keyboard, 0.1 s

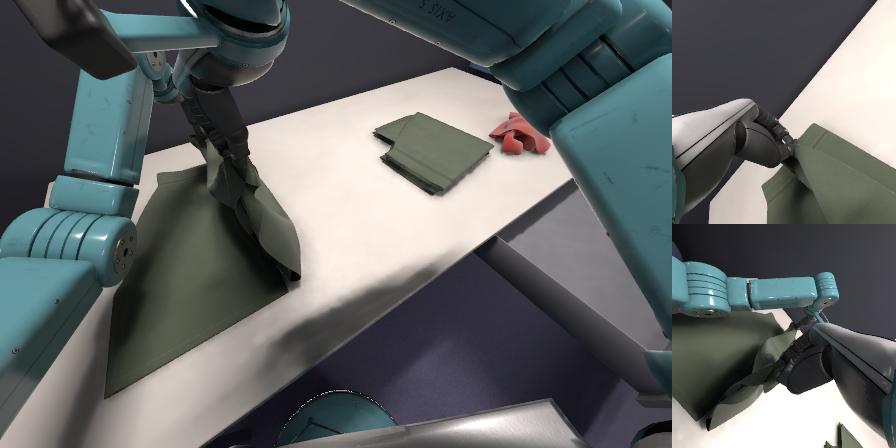R -118 164 228, -1 100 1, -70 -2 71, 0, tips 15 43 121, 19 58 124, 4 57 124. L -312 285 491, -1 100 2, 35 2 -94, 0, tips 16 -45 122, 20 -59 125, 4 -55 124. Base. Head -8 52. Camera 1202, 0 79 62, 100 0 0

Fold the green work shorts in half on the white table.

B -11 22 0.0
